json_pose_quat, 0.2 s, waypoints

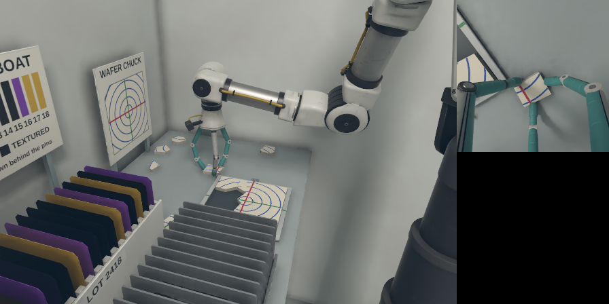R 298 -566 813, 0 0 -100, -3 -100 0, 44, tips 0 -28 199, 24 14 199, -26 16 199. Base. Camera 458 304 1337, -21 -86 -47, -97 23 1
{"arm": {"position": [0.298, -0.566, 0.813], "rotation": [0.002, 1.000, -0.013, -0.001], "gripper": 0.044, "thumb": [0.000, -0.028, 0.199], "index": [0.024, 0.014, 0.199], "middle": [-0.026, 0.016, 0.199]}, "base": [0.000, 0.000, 0.000]}

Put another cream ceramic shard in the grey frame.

{"arm": {"position": [0.298, -0.565, 0.824], "rotation": [-0.002, 1.000, -0.009, -0.001], "gripper": 0.029, "thumb": [0.000, -0.015, 0.195], "index": [0.007, 0.004, 0.194], "middle": [-0.008, 0.005, 0.194]}}
